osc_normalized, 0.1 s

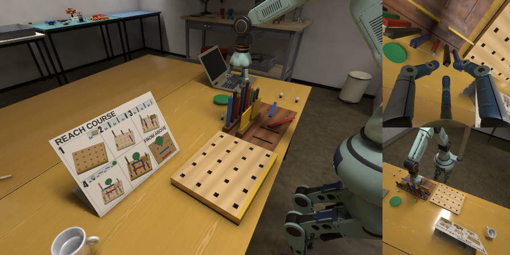R 525 -32 972, 0 0 -100, 3 100 0, 32, tips 0 -25 147, 21 12 146, -21 12 146. Base. Camera 182 848 1373, 47 -67 -58, -82 -57 -1

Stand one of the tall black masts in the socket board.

[0.005, -0.004, -0.028, 0.000, 0.000, 0.000, 0.54, 0.000, 0.000, 0.000, 0.000, 0.000, 0.000, 0.000, 0.000, 0.000, 0.000, 0.000, 0.000]
